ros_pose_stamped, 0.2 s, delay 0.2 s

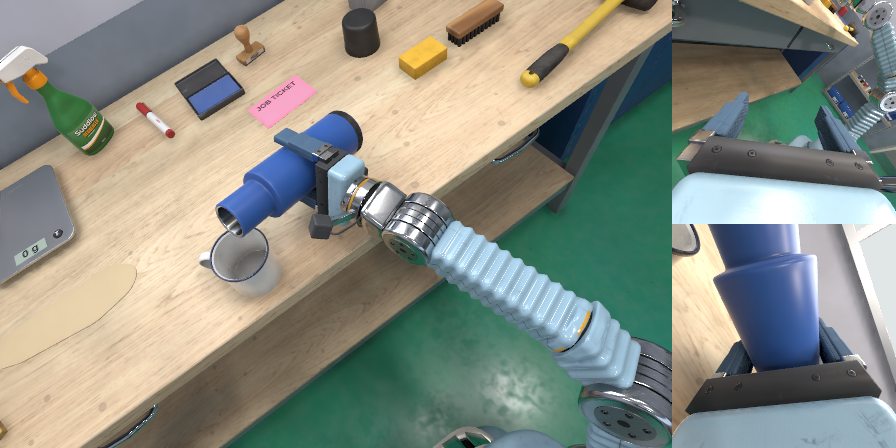R 680 -81 1002, 95 33 0, 10 -28 95, 79. L 367 300 848, 48 -80 -36, -67 -60 43, 94. Camera 268 4 1487, 49 -14 -86, -56 -81 -18
right_pose: {position: {x: 0.6804, y: -0.0814, z: 1.0023}, orientation: {x: 0.492, y: 0.508, z: 0.631, w: 0.319}}
right_gripper: {position: 0.0785}
left_pose: {position: {x: 0.3672, y: 0.3004, z: 0.8482}, orientation: {x: 0.793, y: -0.222, z: 0.413, w: 0.389}}
left_gripper: {position: 0.0940}

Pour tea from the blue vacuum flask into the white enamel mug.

right_pose: {position: {x: 0.6798, y: -0.0824, z: 1.0135}, orientation: {x: 0.458, y: 0.540, z: 0.608, w: 0.360}}
right_gripper: {position: 0.0560}
left_pose: {position: {x: 0.3670, y: 0.3004, z: 0.8482}, orientation: {x: 0.792, y: -0.223, z: 0.414, w: 0.389}}
